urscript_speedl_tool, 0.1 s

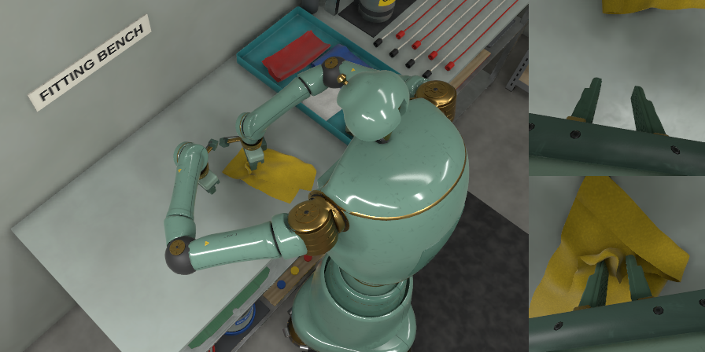R -31 1556 933, 0 100 0, -32 0 95, 24. L -165 1476 805, 11 99 13, 71 1 -70, 40. Base. Camera 2330, 1 87 49, 100 -1 0

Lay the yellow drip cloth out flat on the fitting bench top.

speedl(in_tool([0.000, 0.000, 0.000, 0.00, 0.00, 0.00]), a=5) # right
rq_move(205) # right
speedl(in_tool([0.000, 0.000, 0.000, 0.00, 0.00, 0.00]), a=5) # left
rq_move(163) # left
set_base([0.000, 0.000, 0.00])
